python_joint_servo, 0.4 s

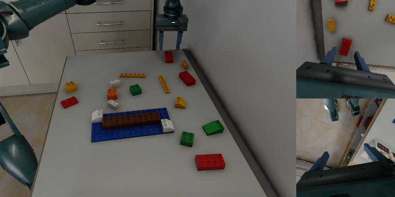R joints 114 17 -68 94 -63 115 -92, 351 -34 285, 0 0 -100, 0 100 0, 110. L joints 45 105 -57 53 106 -88 90, 191 772 68, 0 -1 -100, -64 -77 1, 56. Torso joints 256. Base. Camera 691 183 463, -54 52 -66, 68 73 2
right.servo_j([1.986, 0.294, -1.185, 1.640, -1.093, 2.008, -1.606])
right.gripper.move(0.110)
left.servo_j([0.781, 1.836, -0.997, 0.918, 1.843, -1.537, 1.579])
left.gripper.move(0.056)
torso.move(0.256)
base.move(0.000, 0.000, 0.000)

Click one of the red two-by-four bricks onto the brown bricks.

left.servo_j([0.786, 1.834, -1.019, 0.916, 1.849, -1.517, 1.572])
